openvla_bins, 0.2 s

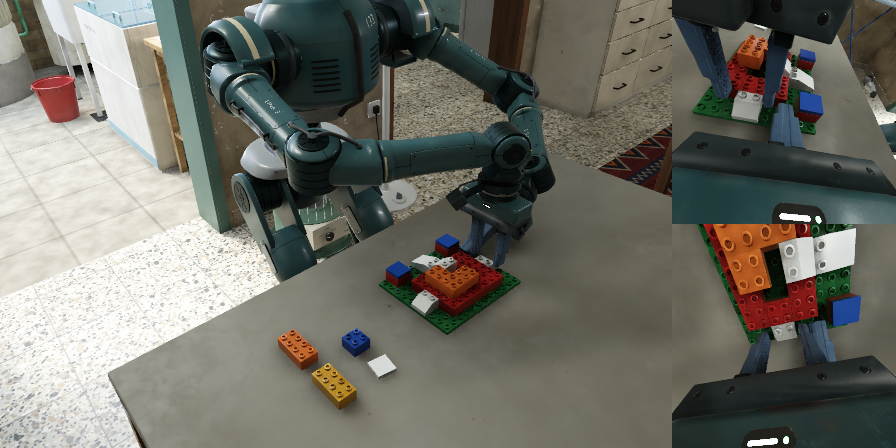R 270 51 948, 2 84 54, -62 -42 66, 40. L 248 46 995, -69 68 -23, -62 -41 67, 0. Base. Camera 626, -4 -83 -56

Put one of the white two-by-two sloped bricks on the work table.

129 133 131 128 128 128 94 128 128 128 128 128 128 0 128 128 128
